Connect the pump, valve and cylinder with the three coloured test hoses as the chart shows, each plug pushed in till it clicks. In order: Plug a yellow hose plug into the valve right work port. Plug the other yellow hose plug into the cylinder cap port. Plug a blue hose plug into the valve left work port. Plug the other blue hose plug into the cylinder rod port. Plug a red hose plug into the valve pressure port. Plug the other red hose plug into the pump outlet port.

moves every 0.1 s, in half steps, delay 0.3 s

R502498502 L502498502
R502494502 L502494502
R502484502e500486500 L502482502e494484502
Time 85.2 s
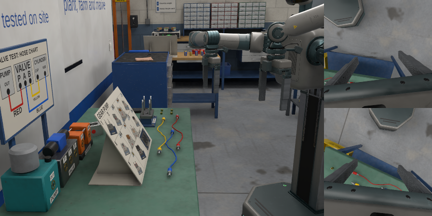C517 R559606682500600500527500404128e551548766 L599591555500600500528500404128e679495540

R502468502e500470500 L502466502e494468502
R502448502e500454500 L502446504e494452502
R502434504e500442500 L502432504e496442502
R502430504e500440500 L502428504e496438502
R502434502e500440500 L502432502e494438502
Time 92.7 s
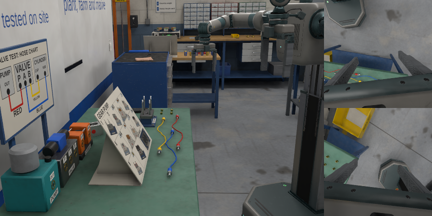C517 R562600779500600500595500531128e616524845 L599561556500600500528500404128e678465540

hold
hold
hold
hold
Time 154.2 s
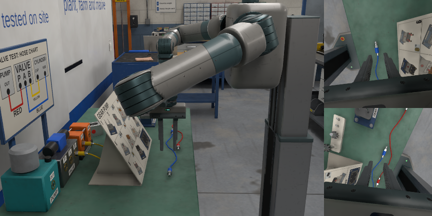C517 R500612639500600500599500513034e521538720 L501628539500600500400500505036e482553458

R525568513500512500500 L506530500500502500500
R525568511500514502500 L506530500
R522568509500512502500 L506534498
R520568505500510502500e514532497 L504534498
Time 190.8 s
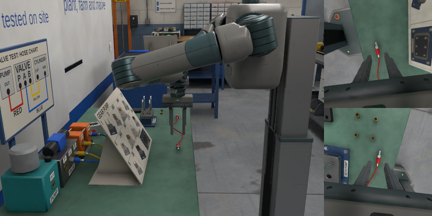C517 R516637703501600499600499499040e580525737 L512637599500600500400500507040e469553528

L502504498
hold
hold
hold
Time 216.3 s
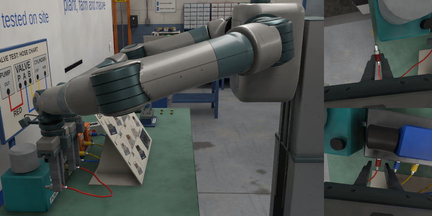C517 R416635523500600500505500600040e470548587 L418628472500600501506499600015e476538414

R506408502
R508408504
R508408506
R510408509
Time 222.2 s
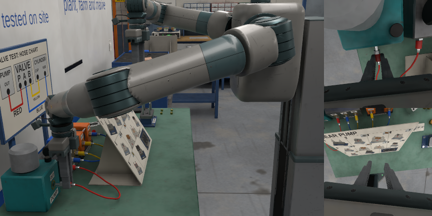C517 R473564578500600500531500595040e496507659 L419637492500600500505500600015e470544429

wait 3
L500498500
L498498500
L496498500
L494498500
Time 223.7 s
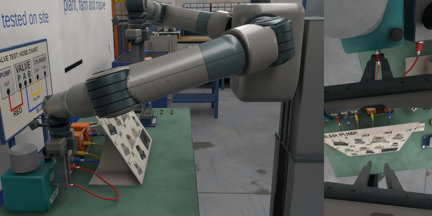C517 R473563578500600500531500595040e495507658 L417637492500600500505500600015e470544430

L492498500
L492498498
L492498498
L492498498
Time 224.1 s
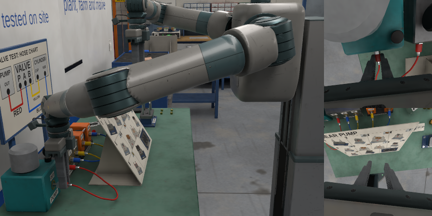C517 R473563578500600500531500595040e495507659 L416637492501600500505500600015e469544430

L490498497
hold
L492498498
L492498498
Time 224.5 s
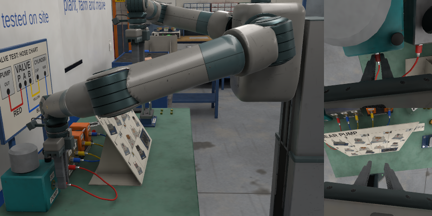C517 R473563578500600500531500595040e495507659 L415637492501600500505500600015e469545431

L490498497
L490498497
L488498497
L488498499
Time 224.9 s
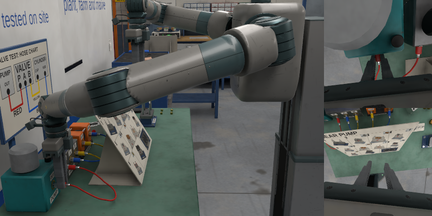C517 R473563578500600500531500595040e495507658 L414637492501600500506500600015e469545432

L486498499
hold
L486498499
L484498499
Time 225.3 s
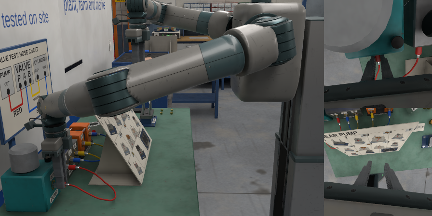C517 R473563578500600500531500595040e495507658 L414637492502600500505500600015e469545433

hold
L486498497
L488498497
L486498499
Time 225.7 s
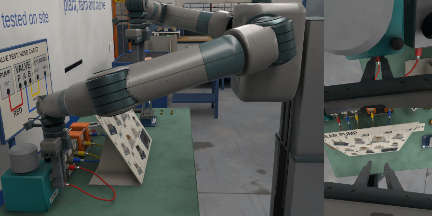C517 R473563578500600500531500595040e495507658 L413637492502600500505500600015e469545433

L484498499
hold
hold
hold
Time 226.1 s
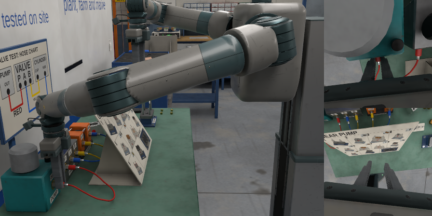C517 R473563578500600500531500595040e495507658 L413637492502600500505500600015e468545434

L488498499
L494498498
L498498498
L504498498
L506498498
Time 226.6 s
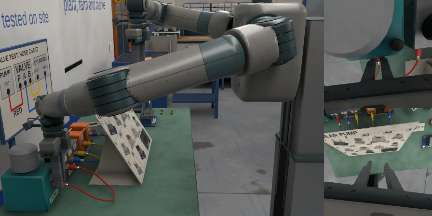C517 R473563578500600500531500595040e495507658 L413637492502600500505500600015e468545434

L510498497
L512498497
L514498497
hold
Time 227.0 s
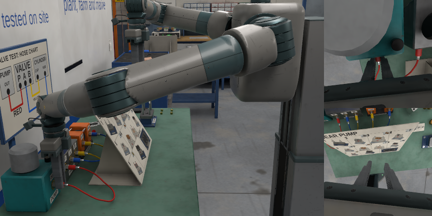C517 R473564578500600500531500595040e495507658 L413637492501600500505500600015e469545433

hold
hold
hold
hold
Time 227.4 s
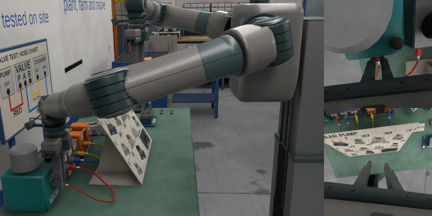C517 R472564578500600500531500595040e495507659 L413638492499600500505500600015e469545431

hold
L504496498500500500500
hold
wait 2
L502498498
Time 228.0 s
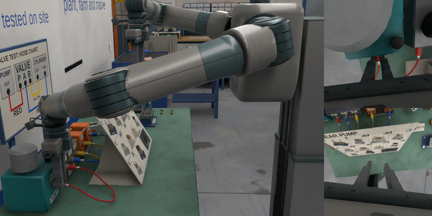C517 R473564578500600500531500595040e495507659 L413638492499600500506500600015e469545431

hold
hold
hold
hold
hold
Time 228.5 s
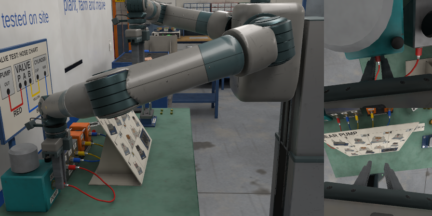C517 R473563578500600500531500595040e495507658 L413638492499600500506500600015e469545431

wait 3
L502498500500500500525
hold
L502498500
hold
hold
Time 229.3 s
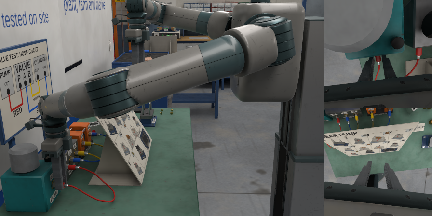C517 R473564578500600500531500595040e495507658 L413638492499600500506500600024e469545431

hold
L504494498
L510482499500500498500
L514468497498500498500
L514450499
L512436499
L510422499
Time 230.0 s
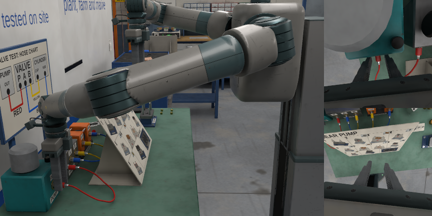C517 R473564578500600500531500595040e495507658 L413637492499600500506500600040e469545431

L508412498
L512406499
L512402499e499446488
L514400497500498500500
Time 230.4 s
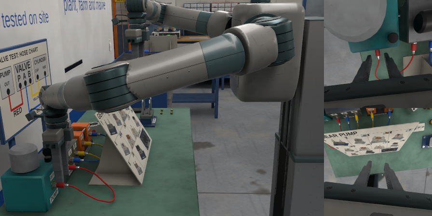C517 R473564578500600500531500595040e495507659 L415628492500600500506500600040e469540429

L514398493
L518398493500496498500
L521400491
L523400491500496498500
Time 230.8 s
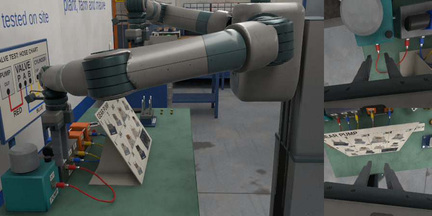C517 R473563578500600500531500595040e495507659 L416614492500600500505500600040e469532426

Re498502496 L527406487500496500500e507450482
L529408488500496500500
L531416486500496500500
L533424486500496498500
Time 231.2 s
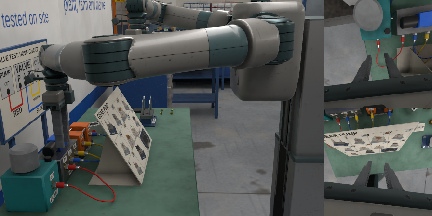C517 R473564578500600500531500595040e495507659 L419600491500600500504500600040e470524423

L535432484500494498500
L541438484500494498500
L547444483500492500500
L555446481500492500500
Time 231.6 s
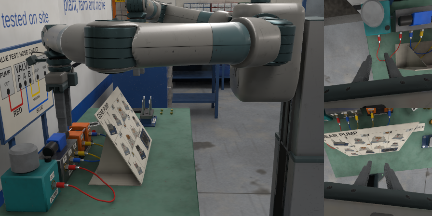C517 R473563578500600500531500595040e495507658 L423585489500600500501500600040e472517419

L563450479500492500500e524472465
L571452476500490498500
L580456474500488498500
L586458473500488498500
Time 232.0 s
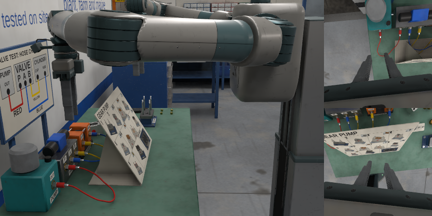C517 R473564578500600500531500595040e495507659 L430576486500600500498500600040e475513414

L592462473500486498500
L598466471500486498500
L598472469500486498500e539482454
L594478471498486500500
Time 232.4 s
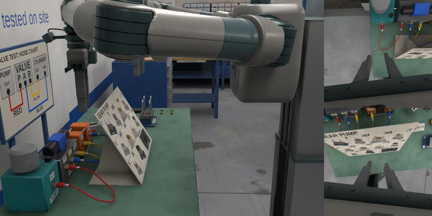C517 R473563578500600500531500595040e495507658 L439570483500600500493500600040e480509407

L586484475498488498500
L569490480500490498500
L549492485500492498500
L531496492
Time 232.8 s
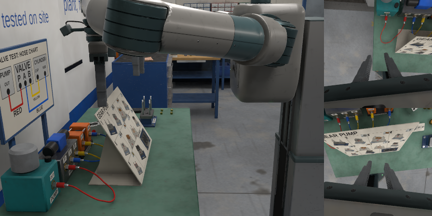C517 R473563578500600500531500595040e495507658 L455565478500600500484500599040e487506399

hold
hold
hold
hold
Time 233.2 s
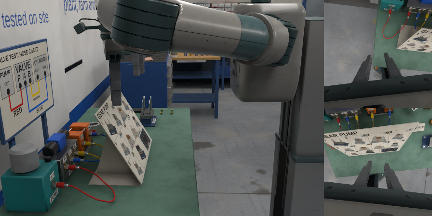C517 R473563578500600500531500595040e495507658 L464564475500600500480500598040e490505395

hold
hold
hold
hold
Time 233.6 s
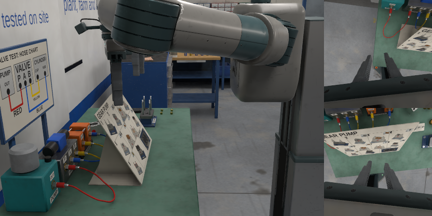C517 R473564578500600500531500595040e495507658 L465564475500600500479500598040e491505395

hold
hold
hold
hold
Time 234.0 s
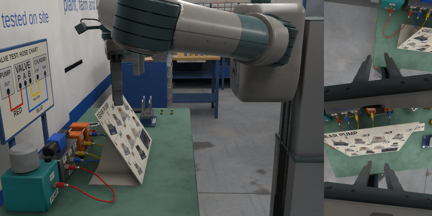C517 R473563578500600500531500595040e495507658 L465564475501600500479500598040e491505395

done
